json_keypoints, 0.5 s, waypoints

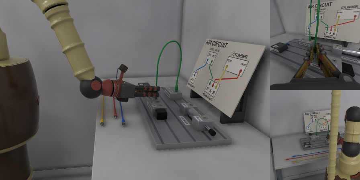R 671 -214 872, 95 22 -21, 23 -97 3, 11. Camera 321 -1012 1138, 30 91 -29, 95 -32 0
{"arm": {"points": [557.0, -241.2, 897.3, 667.5, -199.1, 871.4, 674.8, -229.6, 872.3]}}

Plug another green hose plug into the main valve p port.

{"arm": {"points": [555.3, -240.4, 890.4, 666.9, -204.1, 863.6, 671.6, -223.5, 864.2]}}
